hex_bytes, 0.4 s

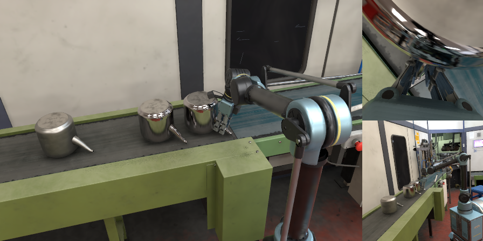R 127 813 1156, -22 97 14, 53 -1 85, 19. Camera 843, -3 55 83, 100 6 0

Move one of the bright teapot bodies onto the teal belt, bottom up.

81B7FF791800800800FFF
